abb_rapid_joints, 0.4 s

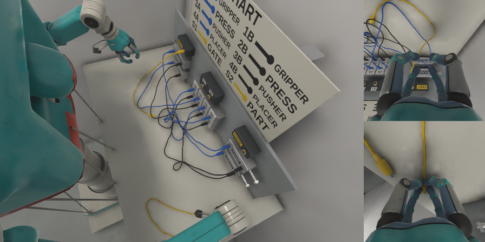R joints 12 23 -5 75 18 -77 -10, 432 -419 14, 14 -9 -99, 97 23 12, 10, tips 0 -9 122, 10 0 122, 0 14 123, -14 0 123. L joints -5 25 -16 137 14 -100 -17, 334 280 201, 43 0 -90, -64 71 -31, 30, tips 0 22 123, 22 0 123, 0 -22 123, -22 0 123. Torso joints 682. Base. Camera 237 -331 764, 26 40 -88, 91 -40 9
T_ROB_R: MoveAbsJ [11.9,23.2,-5.4,74.9,18.5,-77.4,-9.6], vmax, fine, tool0;
T_ROB_R: g_MoveTo 9.8;
T_ROB_R: Set_thumb [0.0,-8.8,122.2];
T_ROB_R: Set_index [9.6,0.0,122.4];
T_ROB_R: Set_middle [0.0,14.4,122.9];
T_ROB_R: Set_ring [-14.1,0.0,123.0];
T_ROB_L: MoveAbsJ [-5.3,25.2,-15.5,137.4,13.6,-99.8,-17.1], vmax, fine, tool0;
T_ROB_L: g_MoveTo 30.5;
T_ROB_L: Set_thumb [0.0,22.0,123.2];
T_ROB_L: Set_index [21.9,0.0,123.0];
T_ROB_L: Set_middle [0.0,-21.8,123.3];
T_ROB_L: Set_ring [-21.7,0.0,123.1];
Set_torso [681.9];
Set_base [0.0,0.0,0.0];

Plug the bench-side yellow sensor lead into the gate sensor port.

T_ROB_R: MoveAbsJ [11.9,23.3,-5.4,75.1,18.6,-77.7,-9.6], vmax, fine, tool0;
T_ROB_R: g_MoveTo 0.0;
T_ROB_R: Set_thumb [0.0,7.0,112.2];
T_ROB_R: Set_index [-13.5,0.0,106.3];
T_ROB_R: Set_middle [0.0,-10.5,107.4];
T_ROB_R: Set_ring [10.7,0.0,107.1];
T_ROB_L: g_MoveTo 30.3;
T_ROB_L: Set_thumb [0.0,22.5,123.5];
T_ROB_L: Set_index [22.0,0.0,123.0];
T_ROB_L: Set_middle [0.0,-21.7,123.4];
T_ROB_L: Set_ring [-21.9,0.0,122.9];
